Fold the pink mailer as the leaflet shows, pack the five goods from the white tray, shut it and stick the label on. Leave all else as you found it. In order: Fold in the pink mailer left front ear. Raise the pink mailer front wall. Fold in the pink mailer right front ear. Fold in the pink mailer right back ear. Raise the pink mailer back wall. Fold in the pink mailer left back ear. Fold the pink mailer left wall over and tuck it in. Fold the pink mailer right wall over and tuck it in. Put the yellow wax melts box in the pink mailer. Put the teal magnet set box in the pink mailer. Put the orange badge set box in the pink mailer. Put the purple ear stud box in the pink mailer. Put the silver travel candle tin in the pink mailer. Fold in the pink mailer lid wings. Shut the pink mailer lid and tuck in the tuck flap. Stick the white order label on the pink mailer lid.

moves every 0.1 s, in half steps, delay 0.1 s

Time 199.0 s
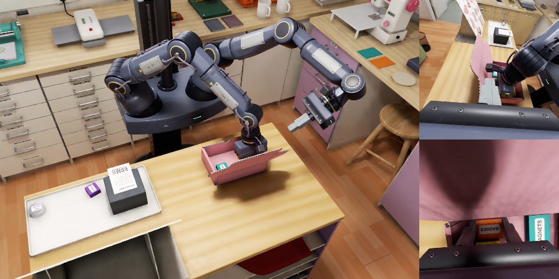C547 R548763458508598480407500462049e487661501 L573704452422557474463491592000e577663534

hold
hold
R496480502
R496444502
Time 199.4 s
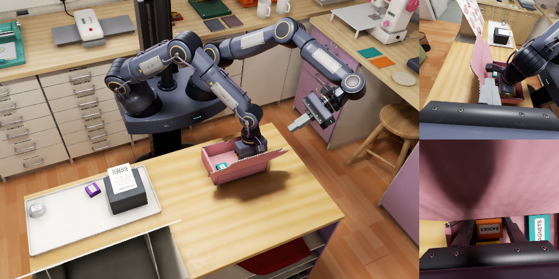C547 R548763458507598480407499462061e487661501 L573704452422557474463491592000e577663534

R492410501
R481396502e461452517
R451410502e446442517
R408448503500498500500e428436510
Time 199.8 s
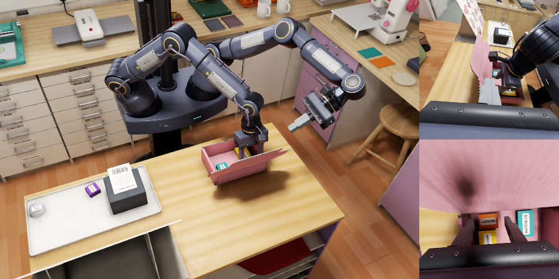C547 R547747458508598480407500462061e481653504 L573704452422557474463491592000e577663534

R372478501500496500500e413434505
R361490501500496500500
R361492501500496500505
R359494502501496502500
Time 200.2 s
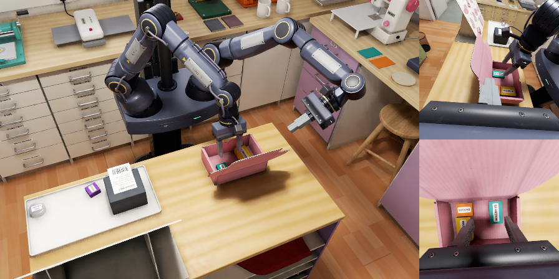C547 R524740458509598480408500460061e464639506 L573704452422557474463491593000e577663533

R362494499501494502500
R360494493500494500500
R359496483500494500500
R366500473501492502500
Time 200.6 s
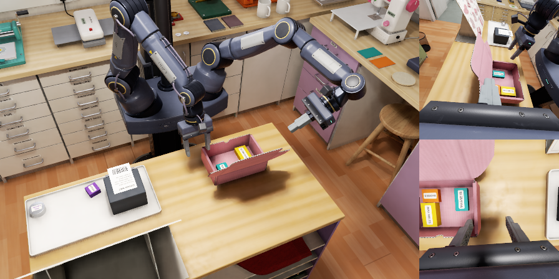C547 R496739457510598481410500456066e442631506 L573704452422557474463491593000e577663533

R364502463501490502500
R369502459501490502500
R370502456501488502500
R372502455500488500500
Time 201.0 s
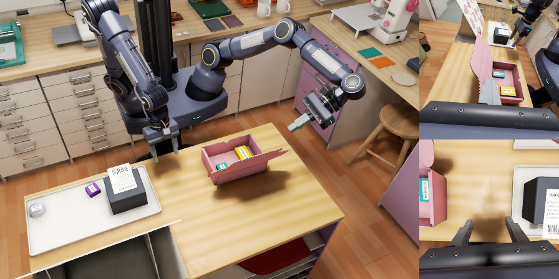C547 R468739451511598482413500450066e423629505 L573704452422557474463491592000e577663533

R370502456500488500500
R370502456499490503500
R372502455499488503500
R369502454498488501500
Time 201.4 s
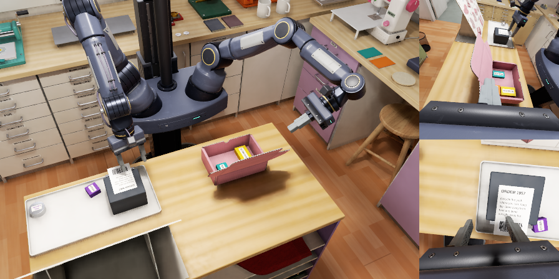C547 R442740441512598483418501443066e410631505 L573704452422557474463491592000e577663533

R369502454500488500500
R372502455501488502500
R398502466499490503500
R447500484
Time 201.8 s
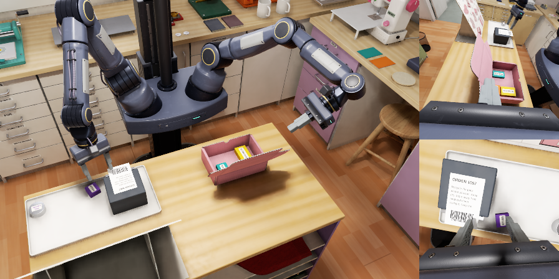C547 R415740432514598484423501436066e406633501 L573704452422557474463491592000e577663533

R488498498
hold
R501498502500500500500
hold
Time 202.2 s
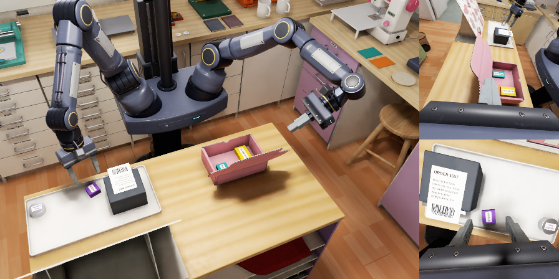C547 R408741429514598484424500435066e405634500 L573704452422557474463491592000e577663533

hold
R499536507
R498572512
R498588512e515524439
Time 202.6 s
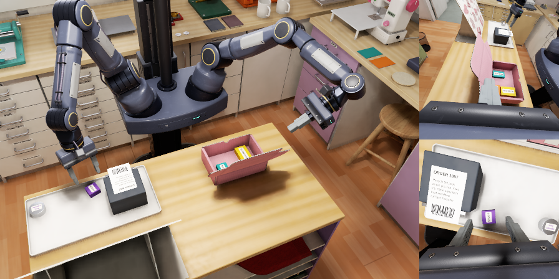C547 R409743430514598484424500435066e405634498 L573703452422557474463491592000e577663533

R498578505500500500481e511526441
R499560503e505524452
R499544503
R499524503
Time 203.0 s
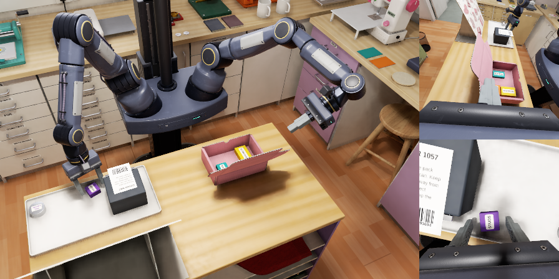C547 R408759431514598484424500435066e407639487 L573704452422557474463491592000e577663533

R499508503
hold
R501498502500500500460
R501498502500500500460
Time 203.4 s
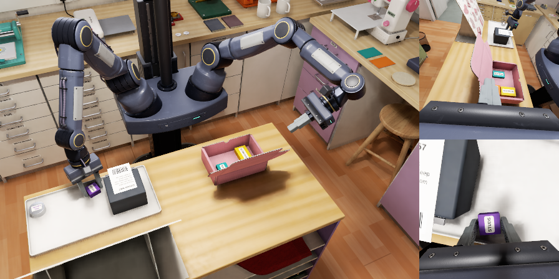C547 R408763431514598484424500435047e407641484 L573704452422557474463491592000e577663533

R498498501500500500490
R498498501500500500490
R499496503500500500490
R501486502500500500490
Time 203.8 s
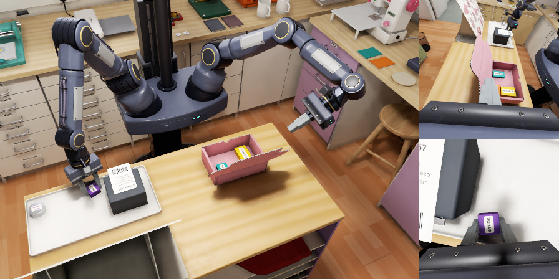C547 R408762431514598484424500435038e407641484 L573704452422557474463491592000e577663533

R501468502
R498440501
R498418501
R499406503
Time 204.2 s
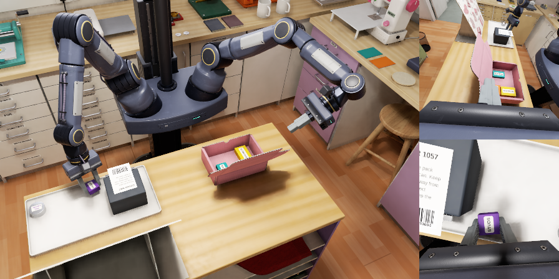C547 R409756431514598484424500435038e407638489 L573704452422557474463491592000e577663533

R499410503
R499442503
hold
hold
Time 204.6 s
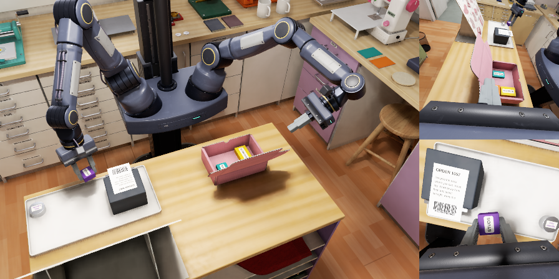C547 R408739431514598484424500435038e405633501 L573703452422557474463491593000e577663533

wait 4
R501500502
hold
hold
hold
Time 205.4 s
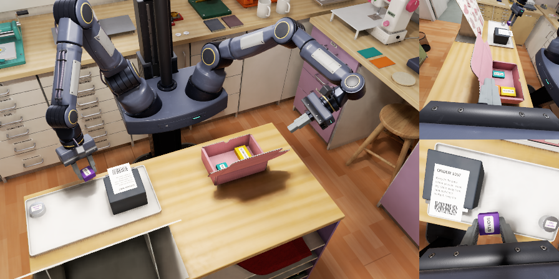C547 R409739431514598485424500435038e405633501 L573704452422557474463491592000e577663533

R547498519500504500500
R594498536500508500500
R621496543498510501500
R616496541499510498500
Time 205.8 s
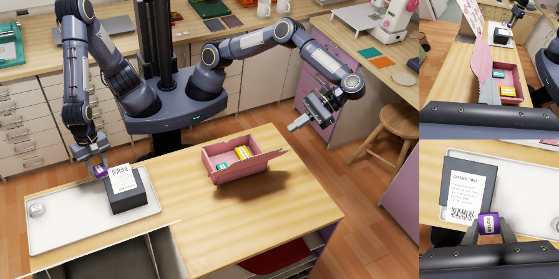C547 R421739435513598484422500438038e405632504 L573704452422557474463491592000e577663533

R616498541499510498500
R619498542499512498500
R617498543500512500500
R617498543502510499500
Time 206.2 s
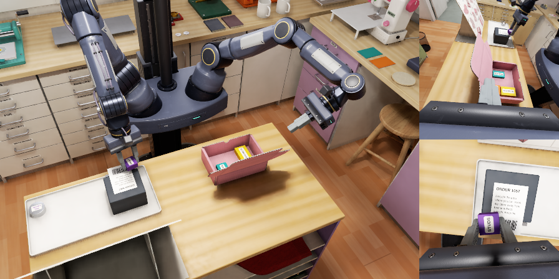C547 R445739444511598482417499444038e409630506 L573704452422557474463491592000e577663533

R617498543501510497500e565494494
R616498541499512498500e573494497
R617498543499512498500e578498499
R614498542500510500500
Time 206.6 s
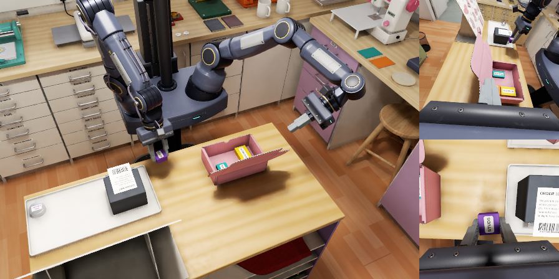C547 R470739452510598481413499451038e421629505 L573704452422557474463491592000e577663533

R613500540501510497500
R612504541501510497500
R606506539499508498500
R606508539500508500500
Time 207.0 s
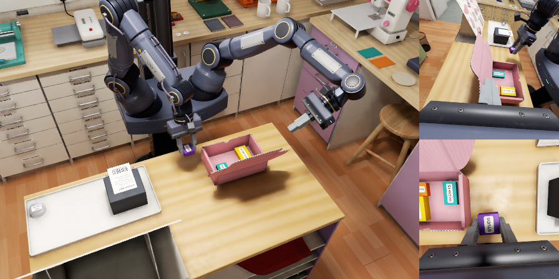C547 R493740460509598481410500457038e438630506 L573704452422557474463491592000e577663533

R601510537499508498500
R596518535501506497500
R568540525499504498500
R536566513
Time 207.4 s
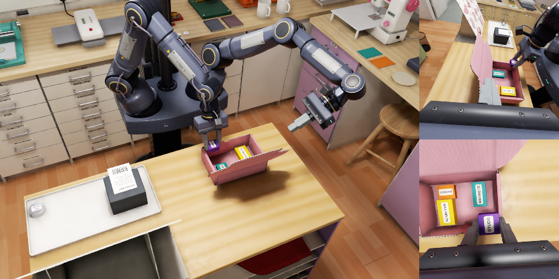C547 R514743468508598481408500462038e456634509 L573704452422557474463491592000e577663533

R513582505
R501582502
R496560500
R496536500
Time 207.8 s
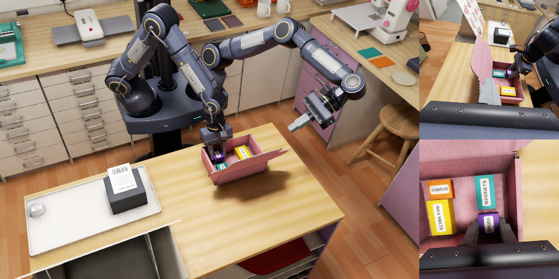C547 R517759469508598480407500462038e469641507 L573704452422557474463491592000e577663533

R496516502
hold
R498500501
hold
R498500501500500500514
R498498501500500500513
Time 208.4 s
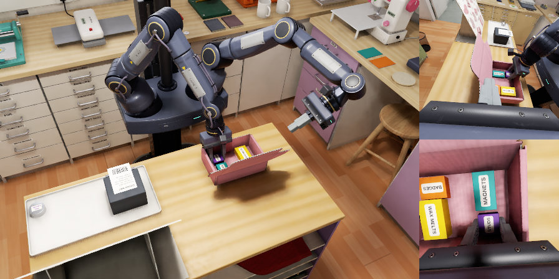C547 R517763469508598480407500462038e472644506 L573704452422557474463491592000e577663533

hold
hold
R496494500
R496464500
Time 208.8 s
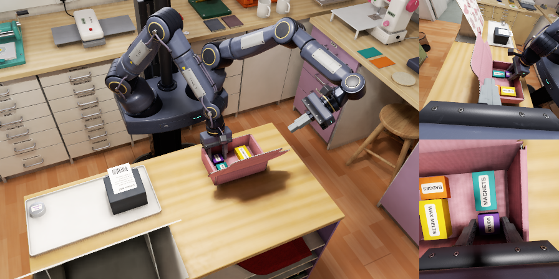C547 R517763469508598481407500462051e472644506 L573704452422557474463491592000e577663533

R496428500
R495404498500490500500
R486402493500478504506
R473428483500454509500
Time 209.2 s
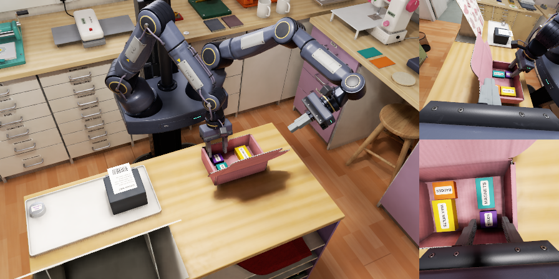C547 R517751468508598481408500460051e463638508 L573704452422557474463491593000e577663533

R464464477498434512511
R457484471499424513500
R457492471499422513515
R455494472499420513500
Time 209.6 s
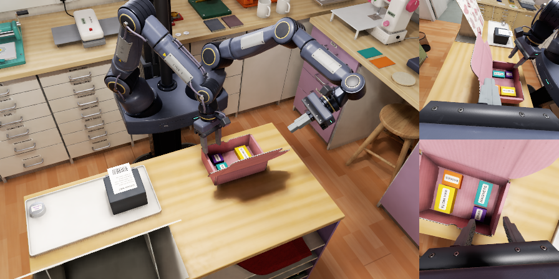C547 R511741464509598484432494427062e450634502 L573704452422557474463491592000e577663533

R452496471499422513505
R447496468499420513500
R444496467499422513505
R427494462497424514500
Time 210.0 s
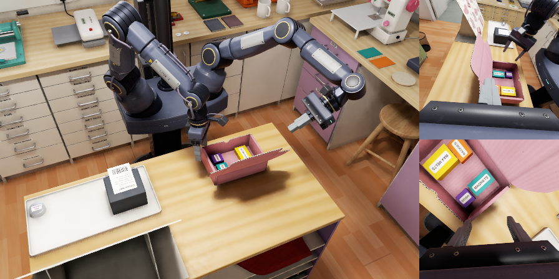C547 R501740457508599488484489402071e440635494 L573704452422557474463491592000e577663534

R409496457498428512500
R391498454500446509500
R382500453500468504500
R373500455499486503500
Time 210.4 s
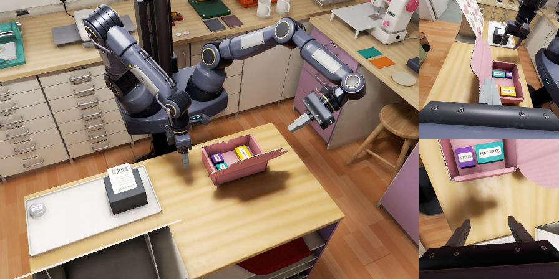C547 R484739448505599490533489406076e427635490 L573704452422557474463491592000e577663534

R370500456
R372500457
R370502456
R372502457
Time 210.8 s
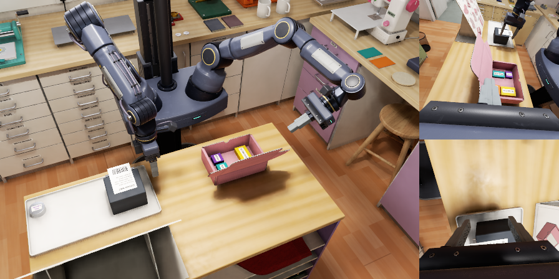C547 R457739439505599490539489408076e413635493 L573704452422557474463491592000e577663534

R372502457
R370500456
R371500458
R374500456
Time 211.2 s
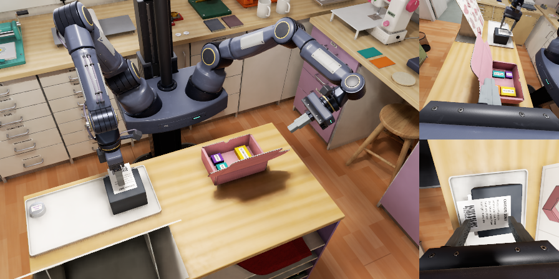C547 R431740430505599490539489408076e405635495 L573704452422557474463491592000e577663533

R372502457
R371502458e486518473
R370502456e484524468
R374502456
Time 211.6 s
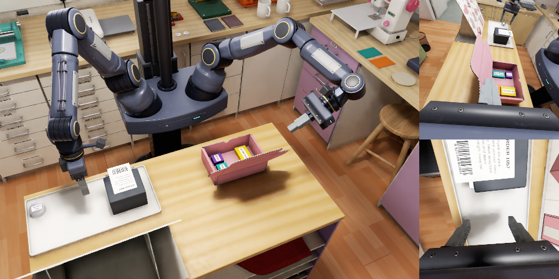C547 R404740420505599490538489408076e401638491 L573704452422557474463491592000e577663533

R372502457
R372500457
R380500460
R422500475
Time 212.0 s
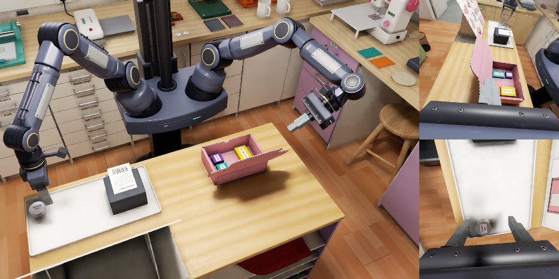C547 R379741411505599490539489408076e395645483 L573703452422557474463491592000e577663533

R470500491
R499498503499500503500
hold
hold
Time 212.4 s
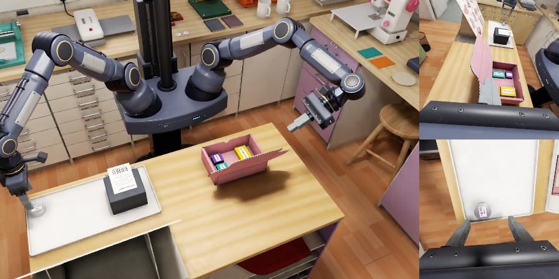C547 R368741408505599490539489408076e392650480 L573704452422557474463491592000e577663533

R495534509500502500485
R489568516
R489584514
R496574506
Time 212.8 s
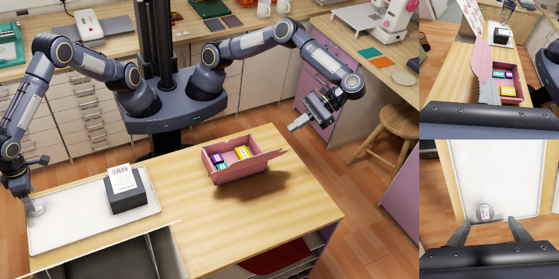C547 R367748409504599490538490408072e391651478 L573704452422557474463491592000e577663533

R501562502
R502546504
R499524503
hold
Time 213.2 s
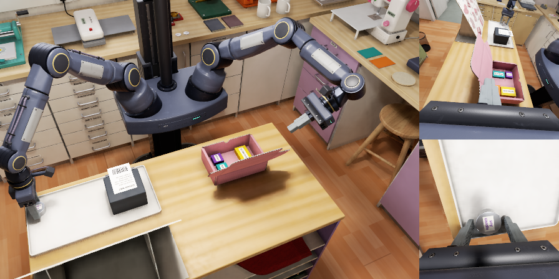C547 R367761410504599490538489408061e389657474 L573704452422557474463491592000e577663533

hold
R501498502500500500460
R501498502500500500460
R501498502500500500460
hold
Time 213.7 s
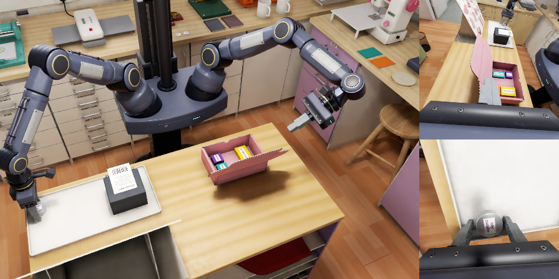C547 R367763410504599490538490408060e389657474 L573704452422557474463491592000e577663533

R501498502500500500460
R501498502500500500490
R499496503500500500490
R499484503500500500490
R498466501
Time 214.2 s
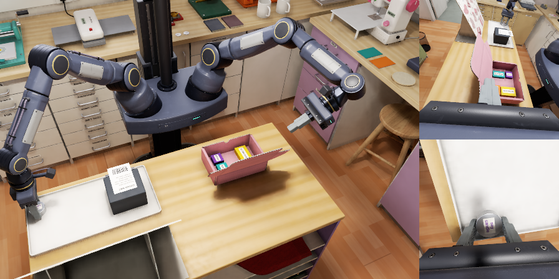C547 R367762410504599491538490408049e389657474 L573704452422557474463491592000e577663533

R500438500
R501414502
R502402504
R501412502
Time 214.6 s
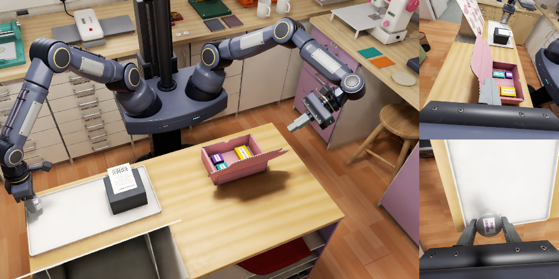C547 R367751410504599490538490408049e390652478 L573704452422557474463491592000e577663533

R501444502
R501476502
hold
hold
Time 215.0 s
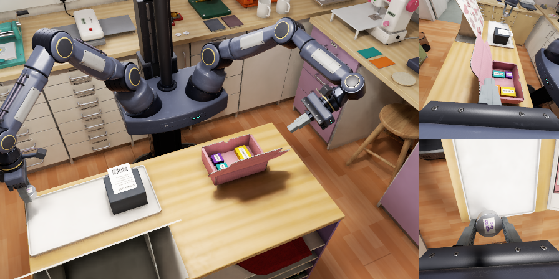C547 R367739410504599491538490408049e391648482 L573704452422557474463491592000e577663533

R549500518
R598498536
R627496545
R627496545
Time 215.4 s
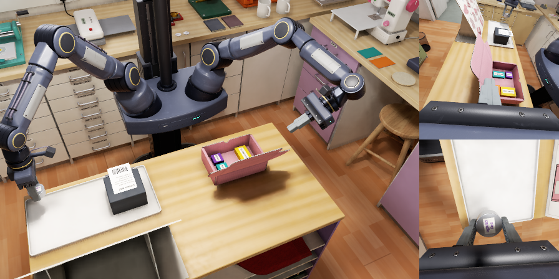C547 R376739413504599491538490408049e394645485 L573703452422557474463491592000e577663533

R624498544
R624498544
R621498543
R621498543
